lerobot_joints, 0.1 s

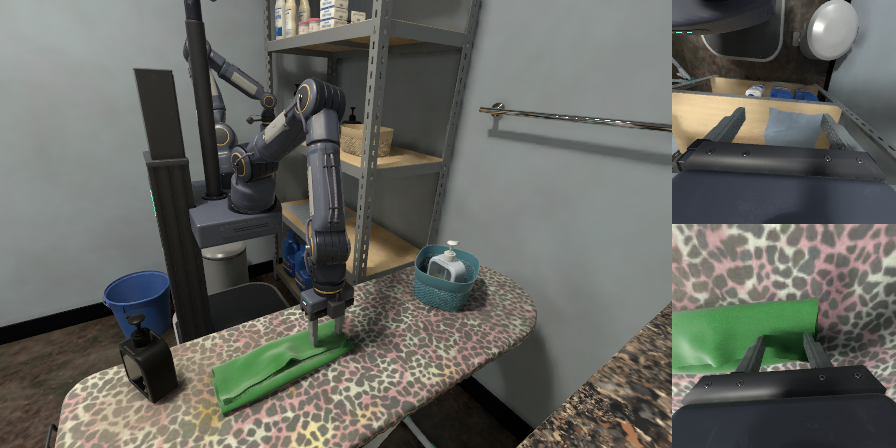R joints 74 39 -24 91 27 34 -22, 58 -651 674, 0 0 -100, 100 2 0, 56. L joints -20 -6 -21 131 -27 57 15, 281 261 898, 0 0 -100, 0 100 0, 110. Torso joints 428. Camera -237 -1126 1197, 50 77 -41, 85 -53 4
{"right_j1.pos": 73.8, "right_j2.pos": 39.1, "right_j3.pos": -24.1, "right_j4.pos": 91.3, "right_j5.pos": 27.4, "right_j6.pos": 34.1, "right_j7.pos": -21.7, "right_grip.pos": 50, "left_j1.pos": -20.2, "left_j2.pos": -5.9, "left_j3.pos": -21.0, "left_j4.pos": 131.4, "left_j5.pos": -26.8, "left_j6.pos": 57.0, "left_j7.pos": 14.7, "left_grip.pos": 100, "t1.pos": 428.3}

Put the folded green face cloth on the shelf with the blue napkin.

{"right_j1.pos": 74.1, "right_j2.pos": 39.8, "right_j3.pos": -23.7, "right_j4.pos": 91.2, "right_j5.pos": 27.7, "right_j6.pos": 33.6, "right_j7.pos": -21.9, "right_grip.pos": 50, "left_j1.pos": -20.2, "left_j2.pos": -5.9, "left_j3.pos": -21.0, "left_j4.pos": 131.4, "left_j5.pos": -26.8, "left_j6.pos": 57.0, "left_j7.pos": 14.7, "left_grip.pos": 100, "t1.pos": 428.3}
